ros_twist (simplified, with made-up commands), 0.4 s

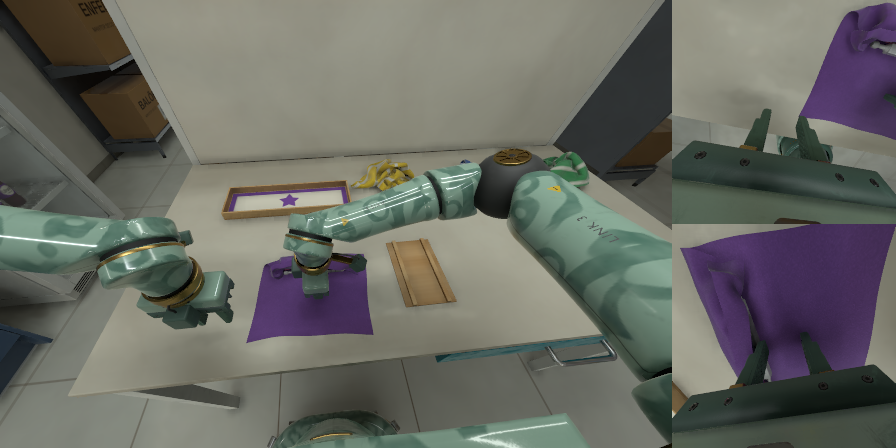R 418 11 817, 10 0 -99, -99 0 -10, 45. L 337 200 884, 0 0 -100, 0 -100 0, 36. Base. Head -6 49. Camera 169 -7 1310, 66 -6 -75, -10 -100 0

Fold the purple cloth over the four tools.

right_twist: {linear: {x: -0.006, y: 0.001, z: 0.034}, angular: {x: -0.02, y: 0.02, z: 0.07}}
right_gripper: {position: 0.041}
left_twist: {linear: {x: 0.000, y: 0.000, z: 0.000}, angular: {x: 0.00, y: 0.00, z: 0.00}}
left_gripper: {position: 0.036}
cmd_vel: {linear: {x: 0.000, y: 0.000}, angular: {z: 0.000}}
head: {pan: 0.00, tilt: 0.00}
